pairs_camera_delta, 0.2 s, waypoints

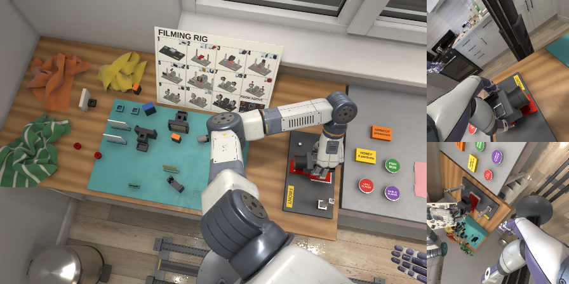R 496 289 810, -94 -33 7, 4 8 100, 96, tips 15 -12 123, 21 106 124, 4 106 125, -13 107 122, -28 104 102. L 328 65 1034, 0 32 95, 5 -95 31, 52, tips 15 -11 125, 24 -78 125, 7 -78 126, -10 -43 56, -22 -42 51. Base. Camera 1139, 0 -31 -95

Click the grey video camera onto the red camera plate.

R: position x=+0 y=+0 z=+0 | L: position x=+27 y=+12 z=+3 rotation rx=+0.0 ry=+2.1 rz=+6.1 grip=-15 thumb thumb_x=+2 thumb_y=-28 thumb_z=-5 index index_x=-1 index_y=+13 index_z=-2 middle middle_x=-1 middle_y=+14 middle_z=-3 ring ring_x=+0 ring_y=+1 ring_z=+0 little little_x=+1 little_y=+1 little_z=+1 | base forward=+0 left=+0 turn_left=+0.0
